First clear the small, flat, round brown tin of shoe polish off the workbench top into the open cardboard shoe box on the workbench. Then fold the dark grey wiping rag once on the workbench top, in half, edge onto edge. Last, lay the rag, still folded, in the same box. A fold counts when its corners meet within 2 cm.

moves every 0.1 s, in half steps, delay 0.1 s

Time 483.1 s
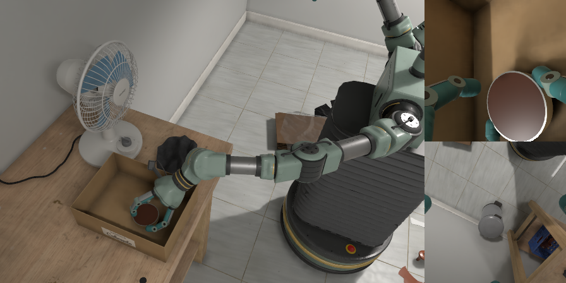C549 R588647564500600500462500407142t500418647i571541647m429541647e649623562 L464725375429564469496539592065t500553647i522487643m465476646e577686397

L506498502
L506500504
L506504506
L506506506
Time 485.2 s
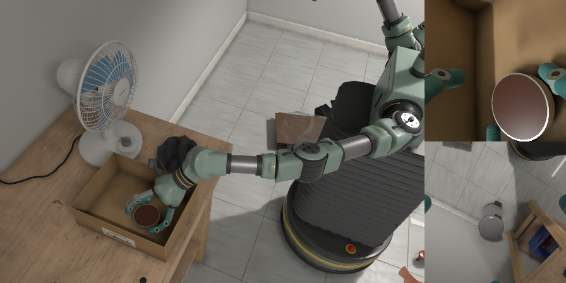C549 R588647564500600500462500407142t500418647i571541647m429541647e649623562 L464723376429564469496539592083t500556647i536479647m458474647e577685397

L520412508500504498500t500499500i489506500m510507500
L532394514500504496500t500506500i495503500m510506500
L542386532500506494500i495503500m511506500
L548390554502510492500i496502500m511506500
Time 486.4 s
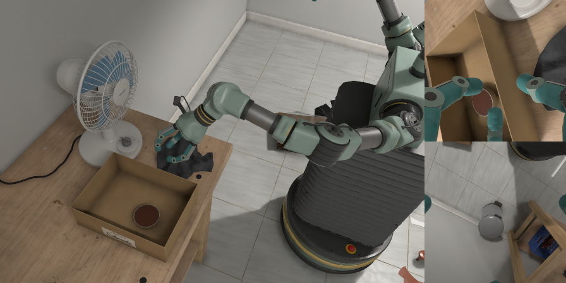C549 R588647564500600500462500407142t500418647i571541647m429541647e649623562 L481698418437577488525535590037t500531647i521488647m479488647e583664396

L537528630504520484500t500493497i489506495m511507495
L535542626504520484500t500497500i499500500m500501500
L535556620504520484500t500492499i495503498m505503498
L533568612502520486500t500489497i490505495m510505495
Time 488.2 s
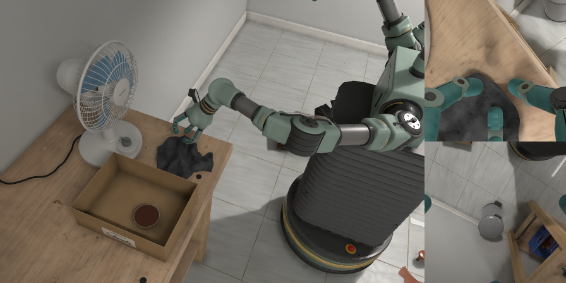C549 R588646564500600500462500407142t500418647i571541647m429541647e649623562 L490728456450587503549525583033t500525647i521488646m479488646e574674409

L500498500
L502496500
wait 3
L504500500
L504502502
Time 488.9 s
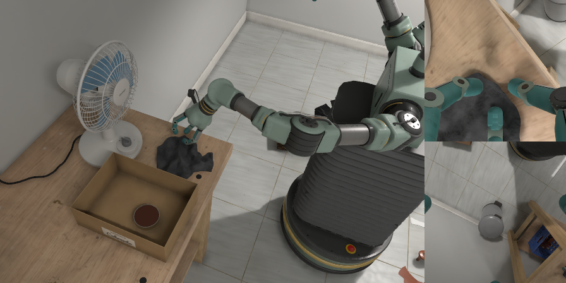C549 R588647564500600500462500407142t500418647i571541647m429541647e649623562 L489729456450587503549525583033t500525647i521488646m479488646e574675410

L504504502
L502504502
L502504500
L504504500t500496500i496503500m504502500
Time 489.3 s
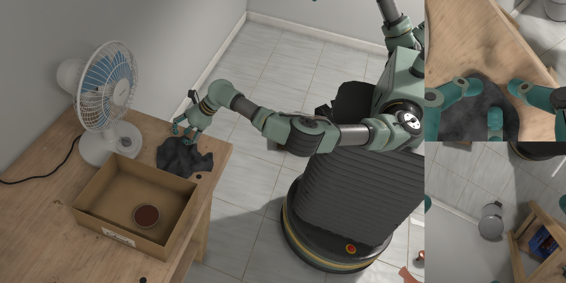C549 R588647564500600500462500407142t500418647i571541647m429541647e649623562 L489729456450587503549525583032t500524646i521488646m479488646e574675410

hold
L504504500t500496500i496503500m504503500
L504504498t500496501i496502500m504503500
L506504498i496502500m504503500
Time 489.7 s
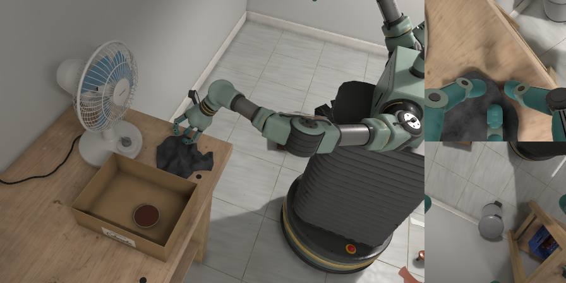C549 R588647564500600500462500407142t500418647i571541647m429541647e649623562 L490730457450587503550525583024t500519646i517490647m483490646e574675409

Lt500497501i495502500m504503500
L506504498t500496500i495502500m504503500
L506504498t500496500i495503500m504503500
L508504498t500496500i495503500m504503500
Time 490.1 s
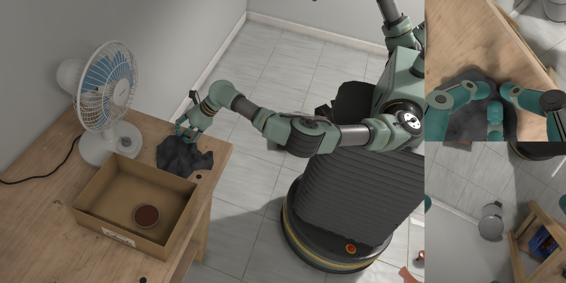C549 R588647564500600500462500407142t500418647i571541647m429541647e649623562 L490730457450587504550525583013t500514646i512493647m488493647e574675409

L508504498t500497501i495503500m504503500
Lt500497501i495503500m504503500
L506504498t500496501i495503500m504503500
Lt500495500i494504499m505504500
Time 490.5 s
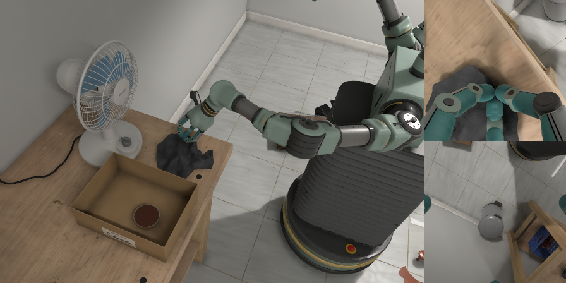C549 R588647564500600500462500407142t500418647i571541647m429541647e649623562 L491730457450587504550525583003t500509646i508495648m492495647e574675408

Lt500500499i493505498m506504499
L504506496t500497499i495504497m504504498
Lt500491496i488508493m510507494
Lt500486493i482510488m515510489
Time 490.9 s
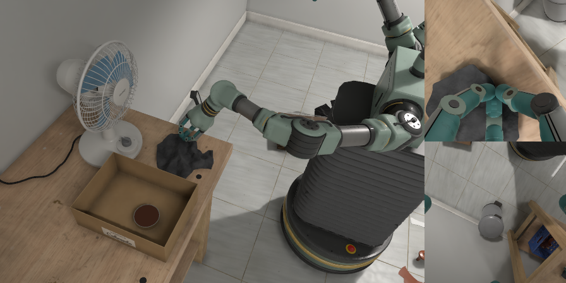C549 R588647564500600500462500407142t500418647i571541647m429541647e649623562 L491730456450586504550525583001t500508647i507496649m494495649e574675408

Lt500484491i479513485m519513486
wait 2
L502480502
L504452506500500500500
L502424504504500500500
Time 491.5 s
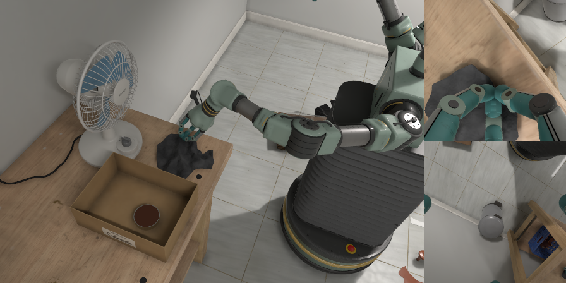C549 R588647564500600500462500407142t500418647i571541647m429541647e649623562 L491730457450587503549525583000t500507647i506495649m494494648e574674409

L504410496506500500500t500488494i484510489m513510490
L504410480510498500500t500492496i488508493m509508494
L502416466514498498500
L500434448522496498500
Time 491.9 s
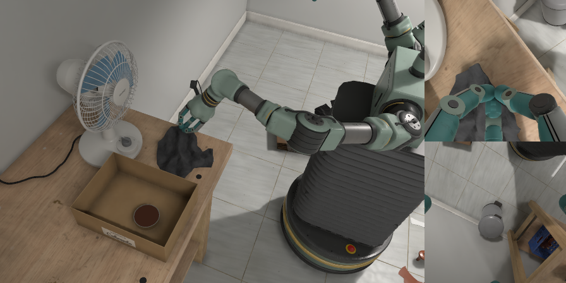C549 R588646564500600500462500407142t500418647i571541647m429541647e649623562 L491717456450587506549523584000t500508647i506495649m494494648e576669408

L498452436528494498500
L499478424530492500500
L499496418530492500500
L501516416526492500500
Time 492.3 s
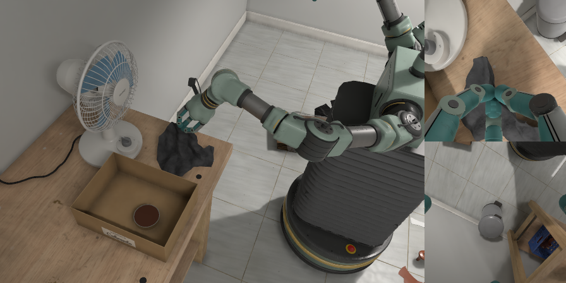C549 R588647564500600500462500407142t500418647i571541647m429541647e649623562 L490708445451585518546508588000t500508647i507495649m494494648e580670396

L503528418520492500500
L503538422508494500500
L503540426494494500500
L505544432484494500500
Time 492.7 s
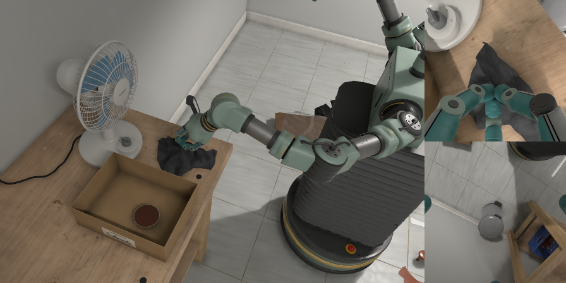C549 R588647564500600500462500407142t500418647i571541647m429541647e649623562 L490714430450583525543498590000t500508647i507495649m494494648e584676387

L506542436478494500500
L506540442476494500500
L506536446476494498500
L506532454476494498500
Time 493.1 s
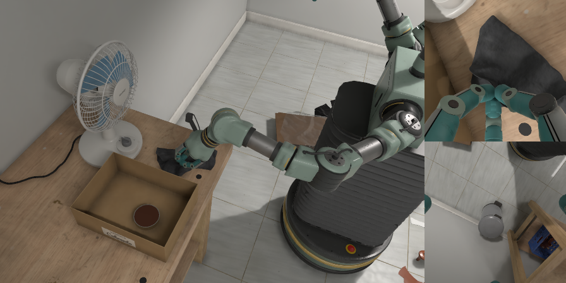C549 R588647564500600500462500407142t500418647i571541647m429541647e649623562 L491721419449585513539509591000t500508647i507495649m494494648e586678384

L506526462480496498500
L504516476486498500500
hold
L504498498
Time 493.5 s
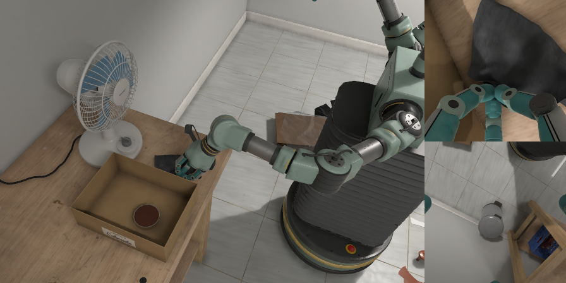C549 R588647564500600500462500407142t500418647i571541647m429541647e649623562 L491726413450587503538519591000t500508647i507495649m494494648e586678383

hold
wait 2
L502496492
L502496482
L502502478
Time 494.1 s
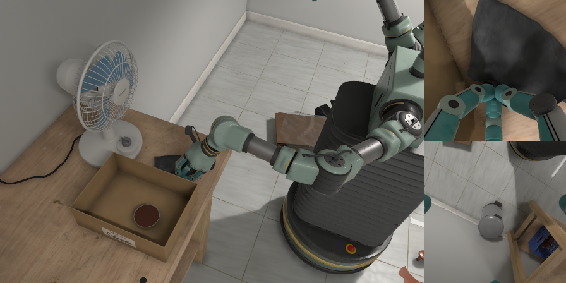C549 R588647564500600500462500407142t500418647i571541647m429541647e649623562 L491726412450587502538519591000t500508647i507495649m494494648e586678383

L502508482i488508493
Lt500496497i493505494m505505495
Lt500505499i503499497m496500498
Lt500511500i509495498m490497499
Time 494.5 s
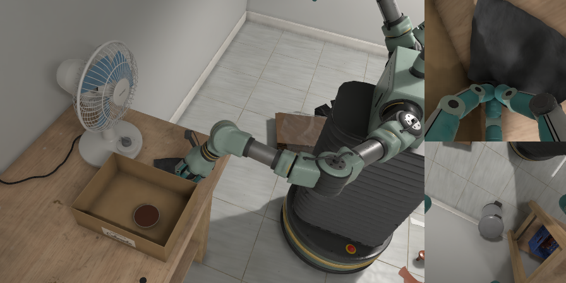C549 R588647564500600500462500407142t500418647i571541647m429541647e649623562 L491728409450587502538519591000t500508647i507495649m494494648e587679382

L504494502t500511500i511495499m489496499
Lm492496500
L502492500i504498500
hold
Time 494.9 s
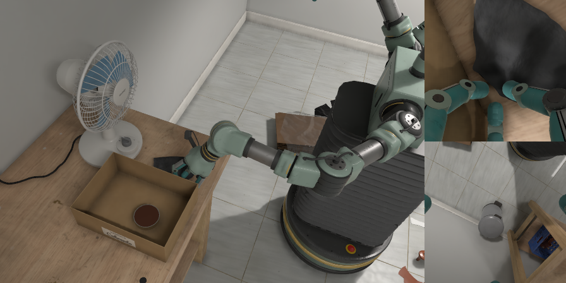C549 R588647564500600500462500407142t500418647i571541647m429541647e649623562 L491728409450587502538519591022t500519646i516491646m484491646e587679382

L502488502
L504470504
L506448510498500498500t500496500i497502500m503502500
L510436522i496502500m504502500
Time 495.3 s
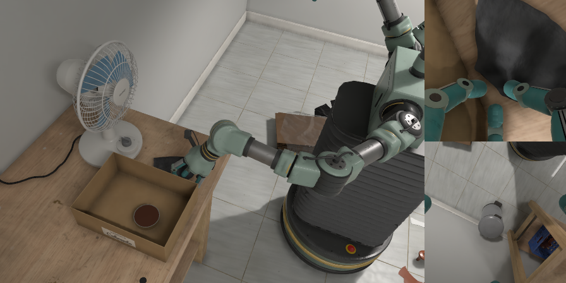C549 R588647564500600500462500407142t500418647i571541647m429541647e649623562 L491725409450587502538519591023t500519646i517491646m483490646e587678383

L516438542496502496500t500495500
L527454570496502496500t500495500i496502500m504502500
L537472594496504494500t500496500i496502500m504502500
L547488608496504494500t500495500i496502500m504502500
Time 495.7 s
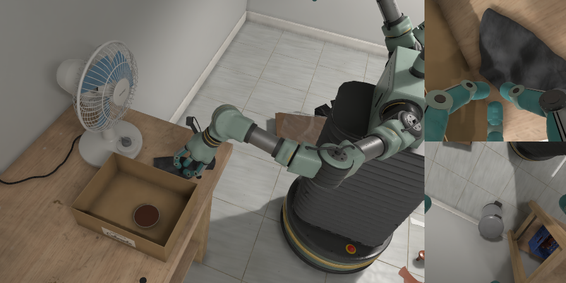C549 R588647564500600500462500407142t500418647i571541647m429541647e649623562 L494716417452588501539520590012t500513646i512493646m487493646e585672386

L555498610496502496500t500495500i496502500m504502500
L565510600496502496500t500495500i496503500m504503500
L573522587496502496500t500495500i496503500m504503500
L568528565496502496500t500496500i496503500m504503500
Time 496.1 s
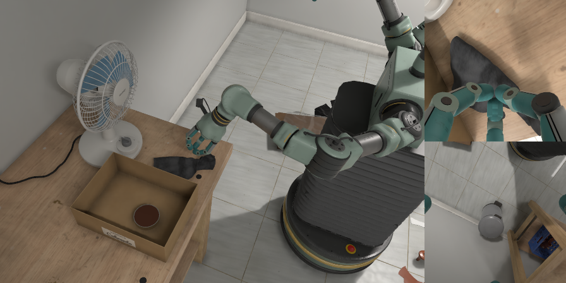C549 R588647564500600500462500407142t500418647i571541647m429541647e649623562 L503717435454589500541521589002t500508647i508495647m492495647e584670390

L558526546498502496500t500498499i498502499m502501499e496496508
L536516526t500495498i494504497m506504497
L518506512
Li494504497
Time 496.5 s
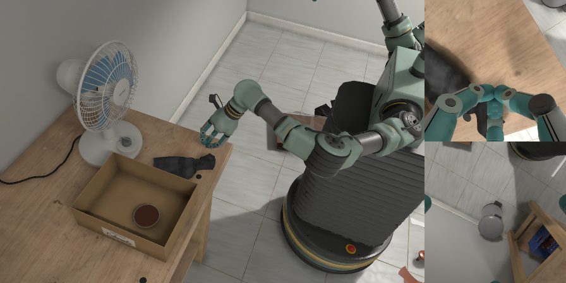C549 R588647564500600500462500407142t500418647i571541647m429541647e649623562 L511721442456590499542522588000t500507647i507496647m493496647e584670390

hold
hold
L500498482
L500502462498502500500
L500506446
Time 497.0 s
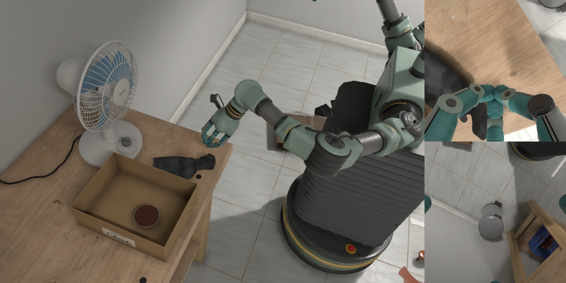C549 R588647564500600500462500407142t500418647i571541647m429541647e649623562 L511722442456590499542522588000t500507648i507496647m493496647e584670390

L502512446
L506520454t500495497i494503497
L508528466t500493496i492505495m508505495
L508532482t500488494i486508491m514508491
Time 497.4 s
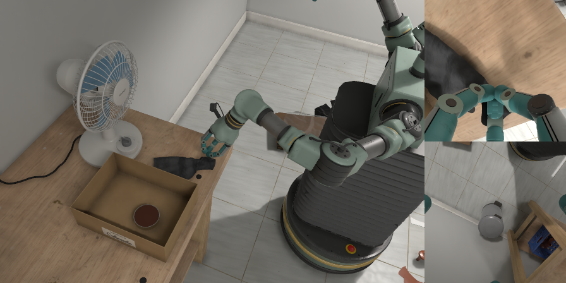C549 R588646564500600500462500407142t500418647i571541647m429541647e649623562 L511724433456590499543522588000t500507647i507496647m493496647e587672384

L506532494t500485492i482511488m518511488
L504528500
L502524500t500486492i483511488
L502514500
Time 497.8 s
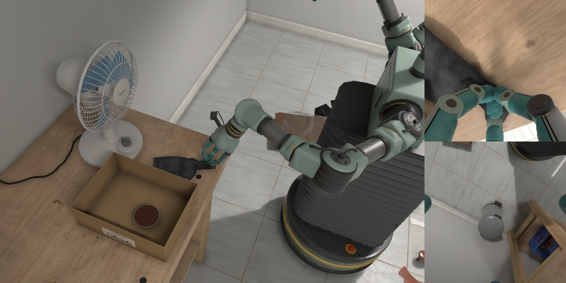C549 R588647564500600500462500407142t500418647i571541647m429541647e649623562 L512730431456590499543522588000t500505647i506496647m494496647e588676382

L504504500
L502482500
L500460500
L484448504
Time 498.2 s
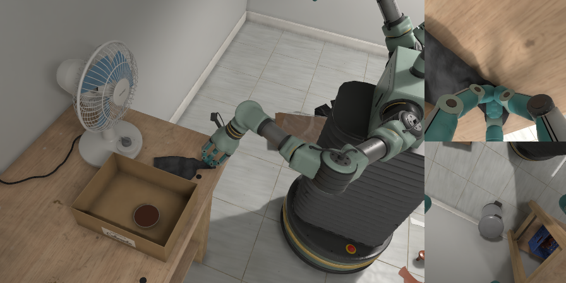C549 R588647564500600500462500407142t500418647i571541647m429541647e648623562 L512730431456590499543522588000t500505647i506496647m495496647e588676382

L470454508t500488493i484510489m515510489
L464484508t500486492i483511488m517510488
L470512506
L484532502
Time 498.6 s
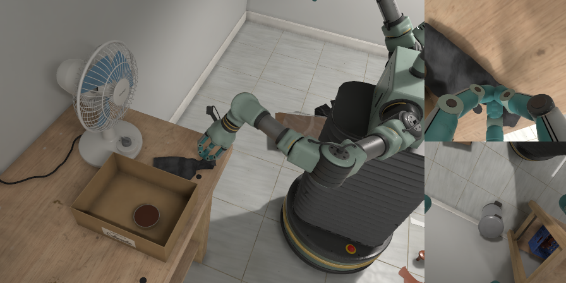C549 R588646564500600500462500407142t500418647i571541647m429541647e649623562 L507724431456590499543522588000t500505647i506496647m494496647e585673386

L494534502
L502530500
L504526500
hold
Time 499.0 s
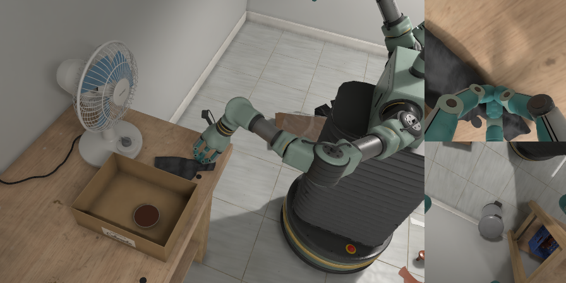C549 R588647564500600500462500407142t500418647i571541647m429541647e649623562 L505730432456590499543522588000t500505647i506496647m495496647e585676386

hold
L502508500
hold
hold
L502486500498494506500t500488493i483511488m516511489
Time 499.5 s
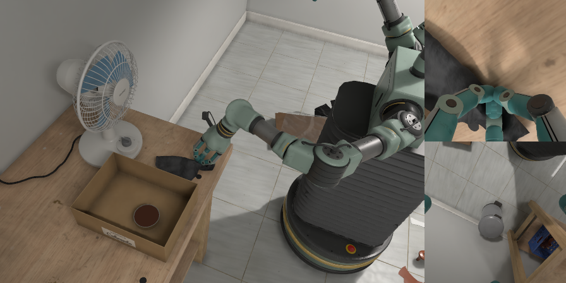C549 R588647564500600500462500407142t500418647i571541647m429541647e648623562 L505731432456590499543522588000t500505646i506496647m495495647e585676386

L502464500496488516500t500495495i490507492m509507492
L498440502496482526500t500509499i504498498m495499498
L492428502494478532500t500513500i514492500m486492500
L470440504494476536500t500516501i514491501m486491501
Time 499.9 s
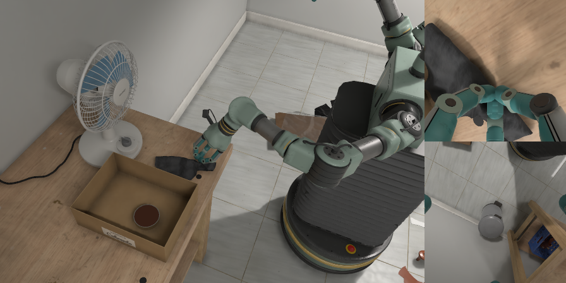C549 R587647564501600500462500407142t500418647i571541647m429541647e649623562 L504725431448585494534527590002t500510645i507496645m492496645e586673385

L446462504494474536500
L428486505494474536500
L426502503494476534500
L442518502494482526500t500501500i501500500m499500500
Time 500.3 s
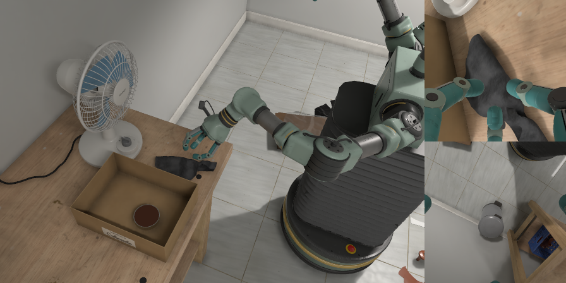C549 R588647564500600500462500407142t500418647i571541647m429541647e649623562 L494719431433572482514535593031t500524647i520488647m480488646e582673392

L462528502496490518500
L482538500
L496542500
L502530500
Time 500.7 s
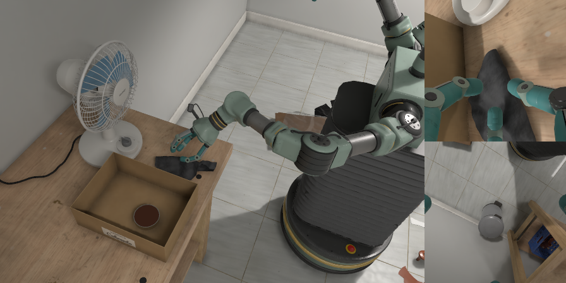C549 R588647564500600500462500407142t500418647i571541647m429541647e649623562 L487724431428565476504538592032t500524647i521488647m479488646e579677395

hold
hold
hold
hold
L502498500
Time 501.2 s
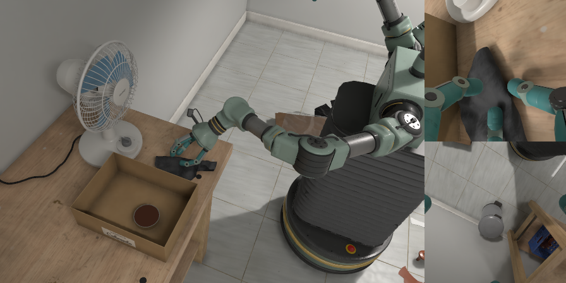C549 R588647564500600500462500407142t500418647i571541647m429541647e649623562 L487728431428565476504538592032t500524647i521488647m479488646e579678395

L502500500
hold
L504500502
hold
L504500502t500496500i496502500m503502500
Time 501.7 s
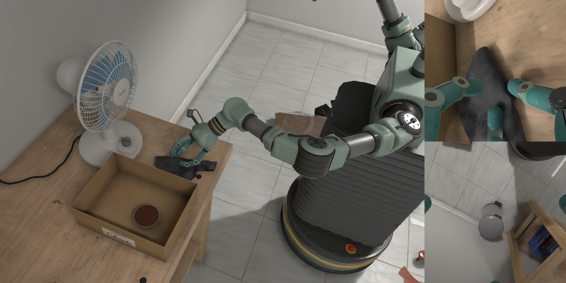C549 R588647564500600500462500407142t500418647i571541647m429541647e649623562 L487728431428565476504538592032t500524647i521488647m479488646e579679395

Lt500495500i495503500m504502500
L504500502t500495500m504502500
Lt500495500i495503500m504503500
L506500502t500495500i495503500m504503500
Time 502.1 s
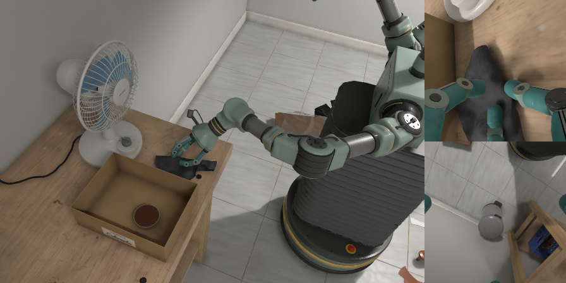C549 R588647564500600500462500407142t500418647i571541647m429541647e649623562 L487729431428565476504538592023t500519647i516490647m483490647e579679395

Lt500495500i495503500m504503500
L506502500t500495500i495503500m504503500
L506502502t500495500i495503500m504503500
Lt500495500i495503500m505503500
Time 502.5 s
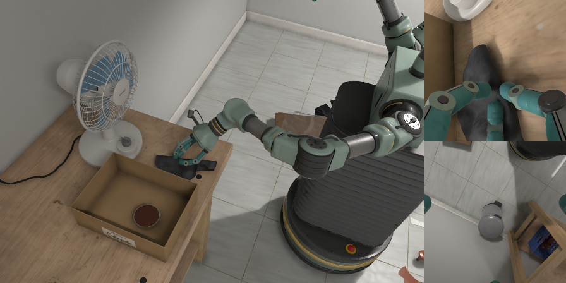C549 R588647564500600500462500407142t500418647i571541647m429541647e649623562 L488729432428565476504538592011t500513647i511494647m487493647e579679395

L506500502t500494500i495503500m505503500
L506500502t500494499i494503499m505503499
L506502502t500494499i494504499m506504499
Lt500493499i494504499
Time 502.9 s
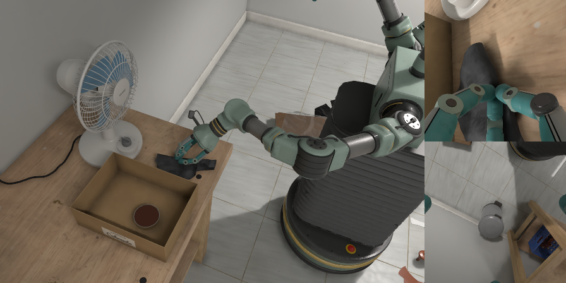C549 R588647564500600500462500407142t500418647i571541647m429541647e649623562 L488730432428565476504538592001t500508647i506496648m491494647e579679395

L504500500m506504499
Lt500495498i496502498m503503498
Lt500490495i489507493m511508494
L502500500t500485492i483511488m517512489
L502500500t500482490i480513485m521514486
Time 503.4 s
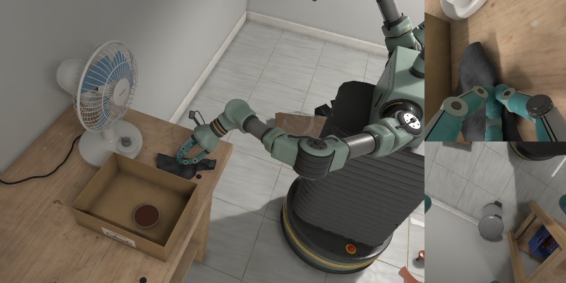C549 R588647564500600500462500407142t500418647i571541647m429541647e649623562 L489730432427565476504538592000t500507648i503497648m493494648e579680395

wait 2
L500470492500498500500
L500440484
L498410476t500484491i483511488m518512488
L500398476500498500500t500486493i485510490m515511490
